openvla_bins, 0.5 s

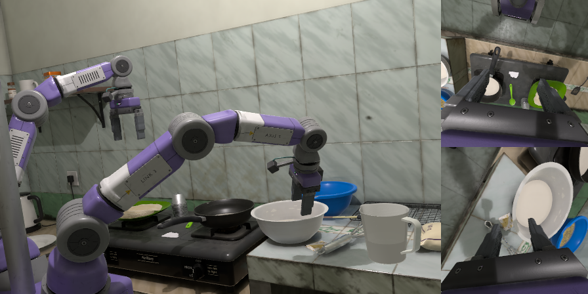R 224 156 1171, 1 84 54, -26 -52 81, 53. L -299 -36 1387, 11 99 12, -84 3 54, 94. Camera 459, -11 -99 -12

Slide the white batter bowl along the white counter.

129 137 132 140 143 135 145 128 128 128 128 128 128 255
